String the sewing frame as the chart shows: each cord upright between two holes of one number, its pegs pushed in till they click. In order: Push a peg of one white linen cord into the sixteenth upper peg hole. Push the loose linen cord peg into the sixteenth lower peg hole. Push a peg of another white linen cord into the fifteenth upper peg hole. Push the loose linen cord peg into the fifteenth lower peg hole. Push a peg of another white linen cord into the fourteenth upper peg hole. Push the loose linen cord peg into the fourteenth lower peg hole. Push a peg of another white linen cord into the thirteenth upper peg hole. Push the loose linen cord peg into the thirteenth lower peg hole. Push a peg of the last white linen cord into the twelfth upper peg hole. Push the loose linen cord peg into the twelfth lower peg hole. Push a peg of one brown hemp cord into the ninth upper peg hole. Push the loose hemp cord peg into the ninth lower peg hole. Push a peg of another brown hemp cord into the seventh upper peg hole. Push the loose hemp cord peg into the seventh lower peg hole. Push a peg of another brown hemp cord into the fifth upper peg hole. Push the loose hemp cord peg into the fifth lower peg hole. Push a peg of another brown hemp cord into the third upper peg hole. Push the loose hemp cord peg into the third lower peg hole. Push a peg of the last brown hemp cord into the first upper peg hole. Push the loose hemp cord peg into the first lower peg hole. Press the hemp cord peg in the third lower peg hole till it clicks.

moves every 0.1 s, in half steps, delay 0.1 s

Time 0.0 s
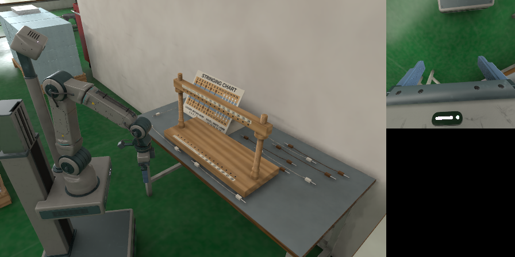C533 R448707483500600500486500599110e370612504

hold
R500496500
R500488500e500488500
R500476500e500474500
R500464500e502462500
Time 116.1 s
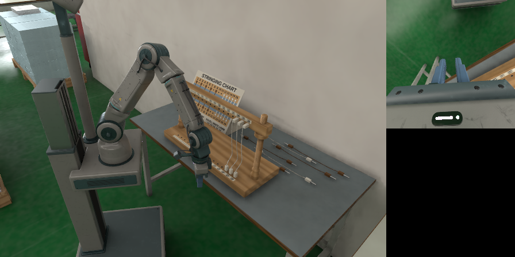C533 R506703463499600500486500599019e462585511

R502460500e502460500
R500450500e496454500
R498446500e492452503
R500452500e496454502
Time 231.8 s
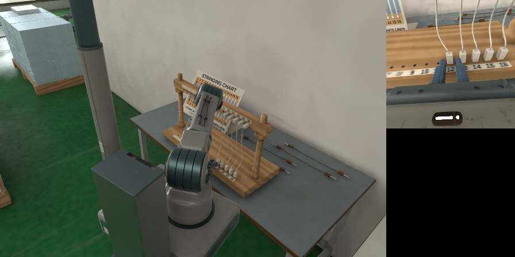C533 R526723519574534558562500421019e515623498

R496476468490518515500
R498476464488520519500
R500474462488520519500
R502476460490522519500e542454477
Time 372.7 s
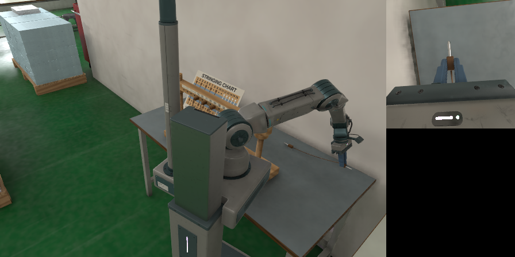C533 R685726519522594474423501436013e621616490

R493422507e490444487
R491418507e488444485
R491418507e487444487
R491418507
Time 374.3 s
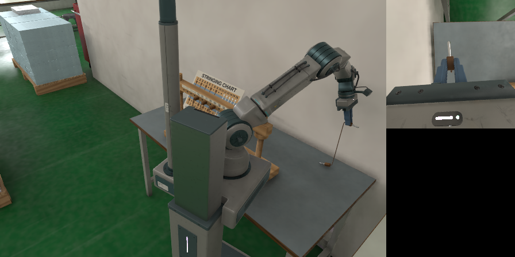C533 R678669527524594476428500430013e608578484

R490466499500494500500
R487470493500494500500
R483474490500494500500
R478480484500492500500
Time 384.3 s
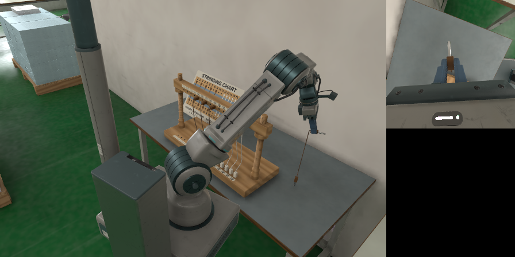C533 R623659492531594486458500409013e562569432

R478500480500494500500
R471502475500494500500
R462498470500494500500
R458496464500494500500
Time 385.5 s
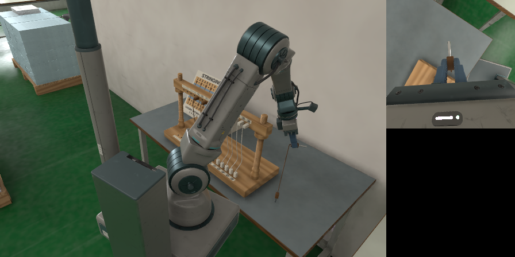C533 R595659468534594493477500403013e540548416

R428500468498486502500
R429500476498484502500
R428500488500482500500
R429498498500482500500
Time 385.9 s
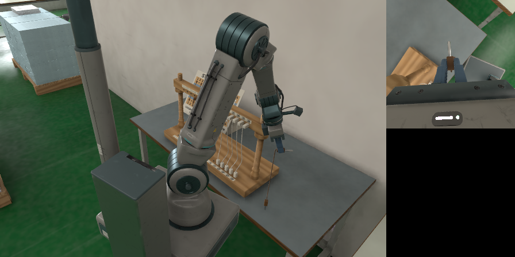C533 R580659461534594496488500401013e527542412

R429500510500482500500
R430502520500480502500
R431502532500480502500
R434502542500480500500
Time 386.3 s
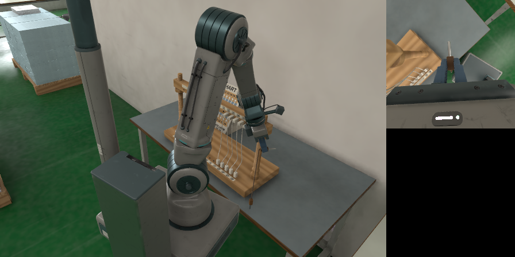C533 R563659465534594501504500400013e514539412

R435504552500480500500
R440504559500482500500
R443502565500484502500
R445500569500484502500
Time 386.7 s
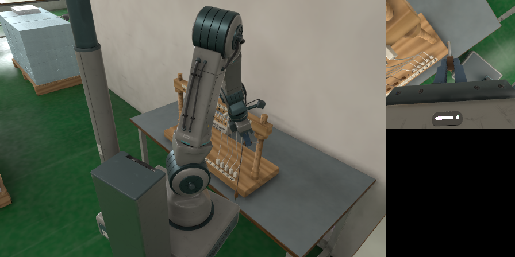C533 R551660475534594505516500401013e513539415

R444500571500486500500
R444500571500486500500e536516534
R443502569500488500500
R445502569502488502500
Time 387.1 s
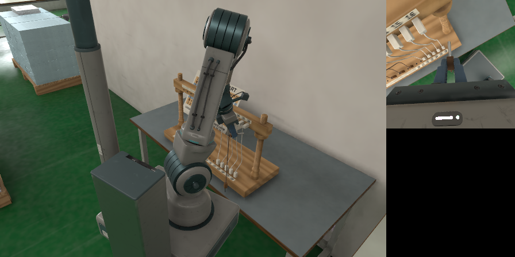C533 R538660491533594509527499404013e521542424

R444500573502488500500
R446500574500490500500
R446500572500490500500
R445500570500490502500
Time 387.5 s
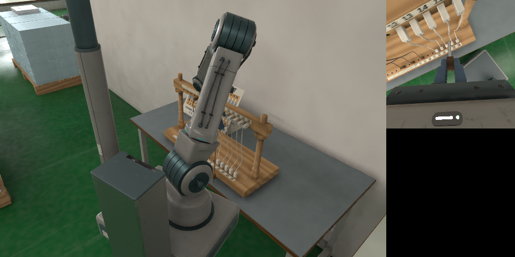C533 R527660504532594511534499406013e525546432

R441500569500490500500
R442500571500490500500
R444500571502490500500e505532560
R447500570502490500500
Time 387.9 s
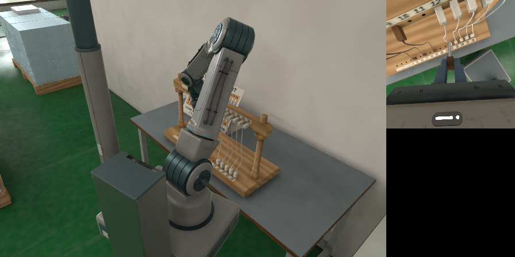C533 R514660521531594513541499409013e527554448

R449498570502490500500
R447498570500488500500
R445498570500488500500
R444498571500490500500
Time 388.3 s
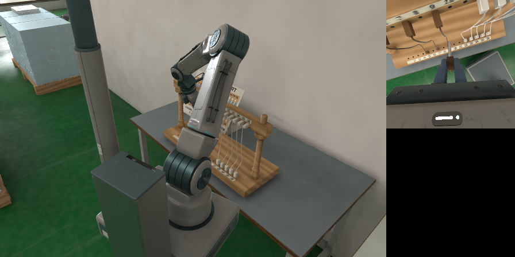C533 R504660534530594515548499412013e525559458

R443500569502490500500
R445502567502490500500
R451502564502490500500e479542549
R457500561500490502500
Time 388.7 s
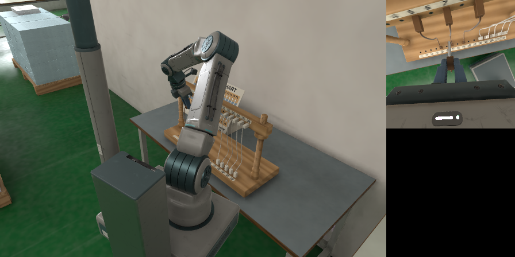C533 R492660548529594518554499416013e520567469

R462500559500490502500
R466498554502490500500
R471500549502492500500
R479500545502494500500
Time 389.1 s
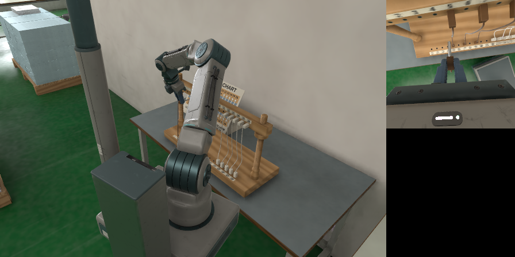C533 R484660560528594520559500420013e515576478

R488500540500494500500
R494500533500494500500
R497502527
R501502524502496500500
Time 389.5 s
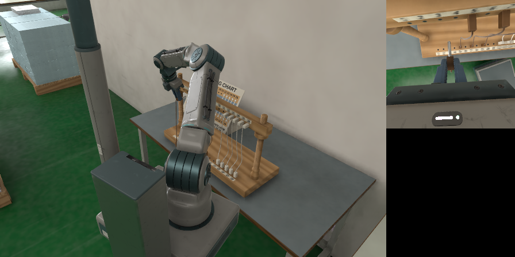C533 R482660568527594521563499422013e511581483

R504502520
R508500515
R510498513
R511500509
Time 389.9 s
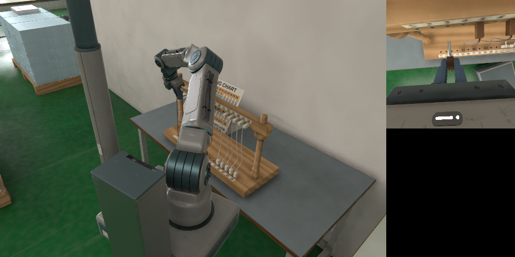C533 R483660572526594522564500423013e510584485

R509500507
R507500505
R504500502
hold
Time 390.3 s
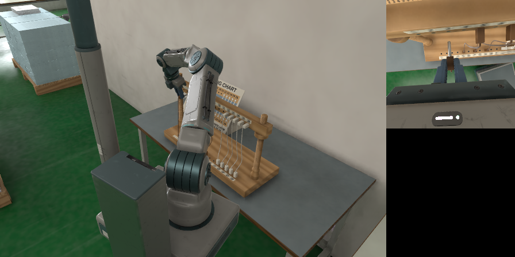C533 R484660573526594522564500423013e510585486

R502500500
hold
hold
hold
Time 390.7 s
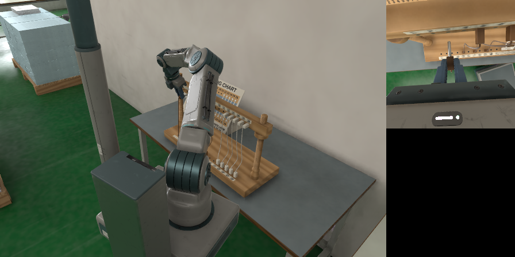C533 R484661574526594522564500423013e510585486

hold
hold
hold
hold
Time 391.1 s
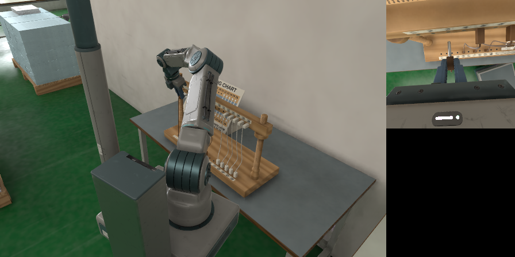C533 R484661574526594522564500423013e510585486

hold
hold
hold
hold
R502500502
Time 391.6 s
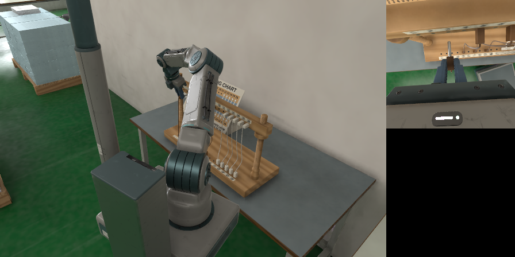C533 R484661574526594522564500423013e510585486

R504500504
R506500503
R506498503
R509498505
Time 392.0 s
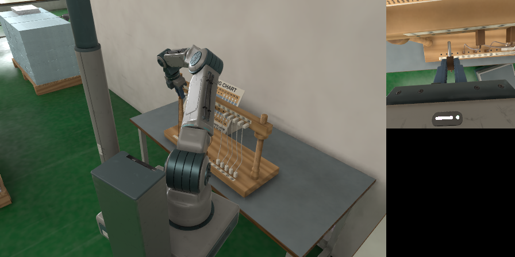C533 R485661574526594522564500423013e511586486

R509498505
R509500505
R506500503
R507500505
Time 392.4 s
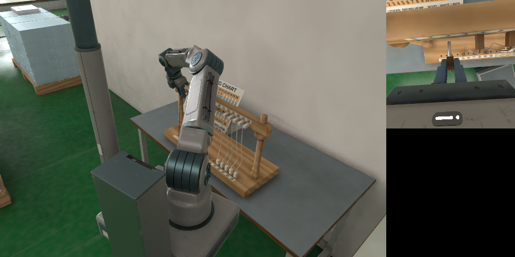C533 R487660575526594522564500423013e511586486

R507500505
R507500505
R506500503
R506500503
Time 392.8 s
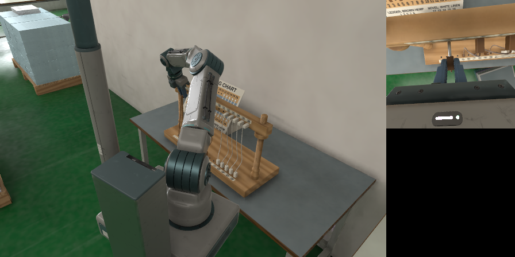C533 R488661576526594522564500423013e511587486

R506500503
R509500505
R509500507
R509500507
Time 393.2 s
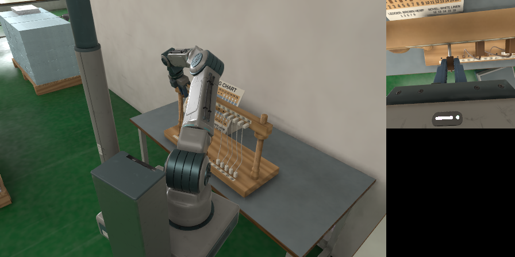C533 R489661577526594522564500423013e511588487

R509500507
R509500507
R511500509
R509500509
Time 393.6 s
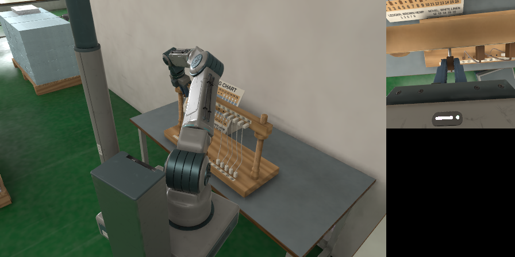C533 R491661579526594522564500423013e511589487

R509500507
R511502509
R513502511
R513502511
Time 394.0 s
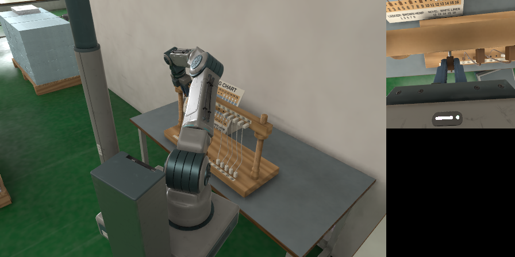C533 R492661580526594521564500423013e511590488

R513502511
R511502509
hold
R504502504
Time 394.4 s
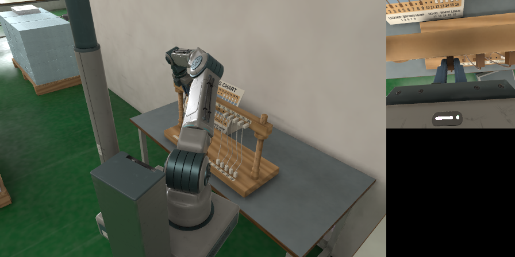C533 R494661581526594521564500423013e511591488

R500500502
R498500500
R498500498
hold
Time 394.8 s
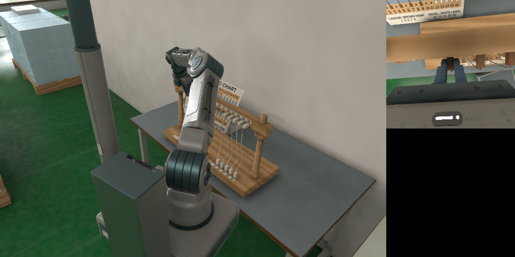C533 R494661581526594521564500423013e511590488

R500500500
hold
hold
R498500502500500500514
R498500502500500500507
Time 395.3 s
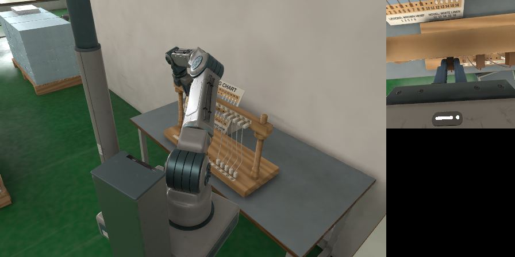C533 R494661581527594522564500423015e511590488

R496498498
R495494494e506500499
R491492491
R485492488
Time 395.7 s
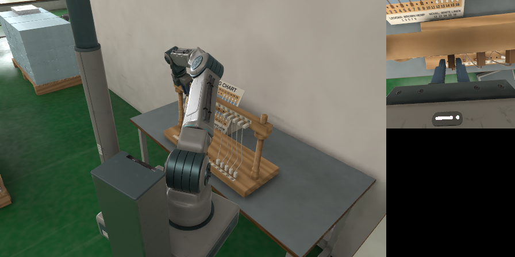C533 R492660580527594522564500423020e512590488

R474494481
R465502472502500498500
R462514468503500494500
R460526466505500493500
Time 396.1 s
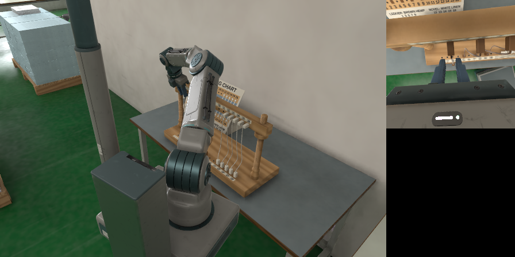C533 R487660576528593523564500423020e511587487

R464542468507500493500
R471552473507500491500
R479562478507500489500
R482568486509500489500
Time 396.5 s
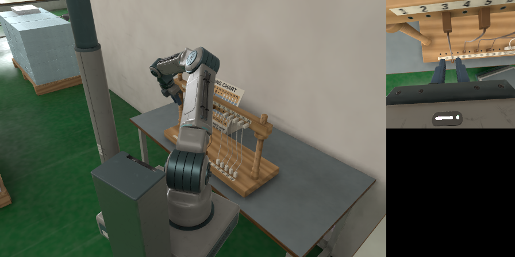C533 R480669570533590527564500423020e507584486

R487570487509500491500e481524514
R489570487509500491500e480528516
R489570489509500489500e472528517
R489568491511500487500e466530518
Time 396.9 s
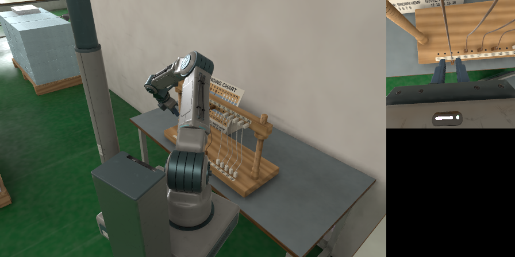C533 R477686567541585534564500423020e501590489

R491568493512500485500e462536518
R493570495512498485500
R493568495512498485500
R496568496512500485500
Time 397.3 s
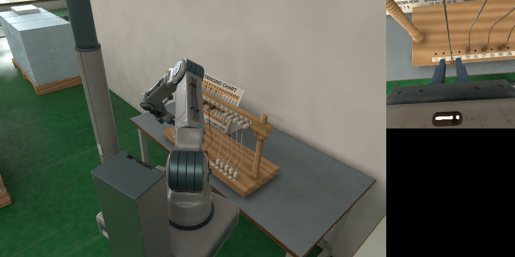C533 R475699566548578540564500423020e495596492

R497566494514500482500
R498564496516500480500
R494560497516500480500
R494556497516500480500e453568509
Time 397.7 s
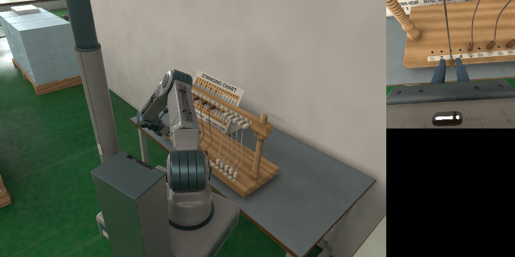C533 R474713565558566548564499423020e484607495

R496550496516500482500e458564505
R496544496514500484500e462560502
R496530498511500489500
R500516498507498491500
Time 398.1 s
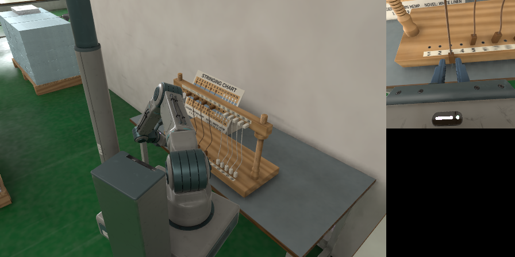C533 R473723565566552554564500423020e474622496

R502508498
hold
hold
hold
R504500502500502500504
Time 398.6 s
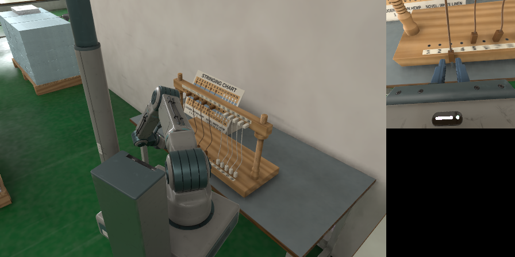C533 R473724564566550556564500423020e473624496

R506504503
R511508507
R515508508
R517508512
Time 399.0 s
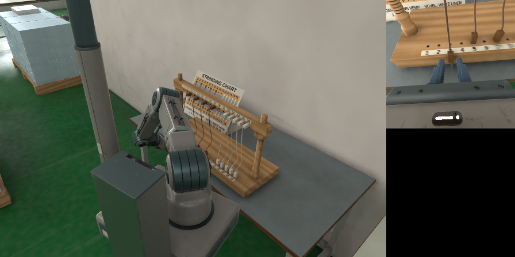C533 R475725565567550555564500423024e473625496

R518512514
R518514514
R515512510502500500500
R511506507
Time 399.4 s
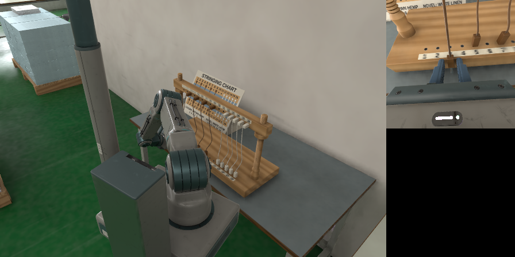C533 R479728568567550555564500423024e475628497

R507504505
hold
R502500500
hold
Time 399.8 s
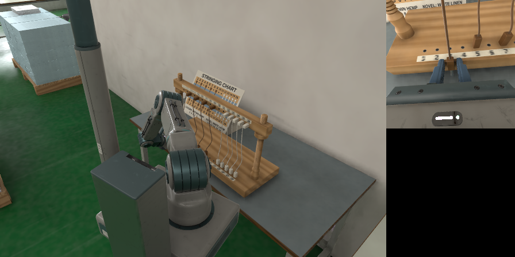C533 R480729569567550555564500423024e475629497

hold
R500500500500500500476
hold
R500500500
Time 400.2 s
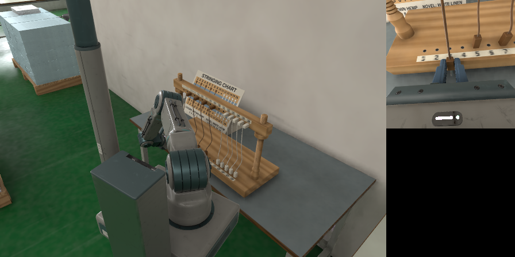C533 R480729569567550555564500423013e475629497

hold
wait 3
R500494500
R500488500502500498500
R502478500505500493500
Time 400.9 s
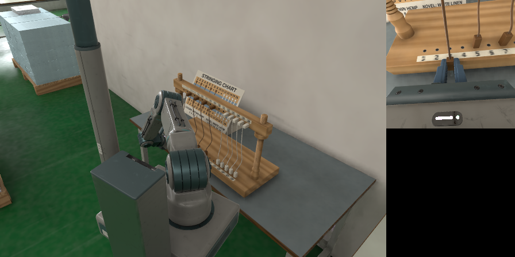C533 R480728569567549555564500423013e475628497

R502470500507500491500
R502460502509500489500
R500458502509500489500e492486497
R505462506509500489500e496490498
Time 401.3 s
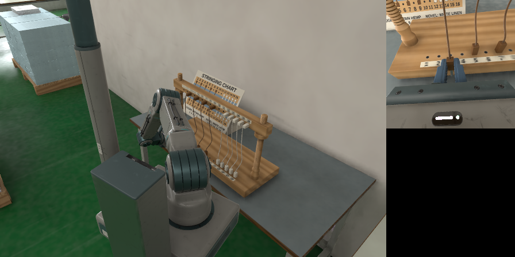C533 R480721569570542558564500423013e473625496

R509470509507500491500
R515478512
R520488514502500498500
R524492517
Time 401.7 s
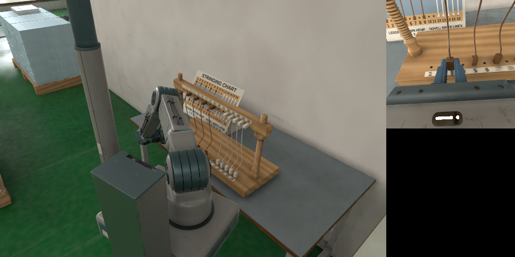C533 R481716571572536560564500423013e473624496

R522496518
R520498516
R520498514
R515498510
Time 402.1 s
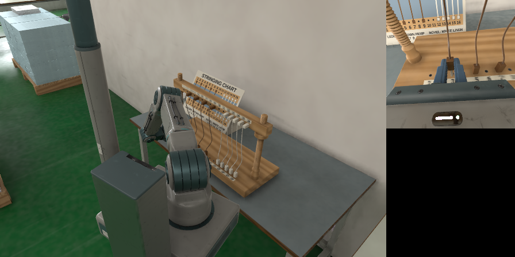C533 R486715575572536560564500423013e476624497

R509500507
hold
hold
hold
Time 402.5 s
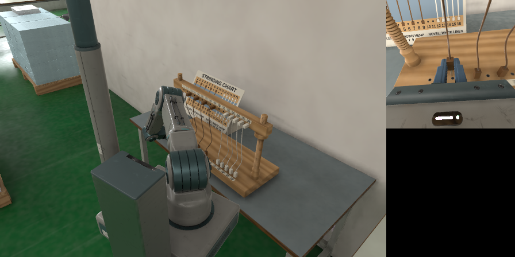C533 R488715576572536560564500423013e476624497

R500500498500500498500
R500502498500500496500
R500506498500500496500
R500508500
R500506500
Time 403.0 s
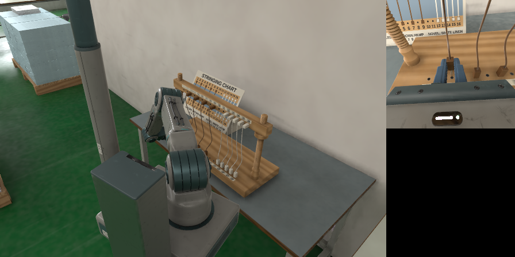C533 R488716576573534560564499423013e475626497

R500506500
R500506500
R500508500
R500508500
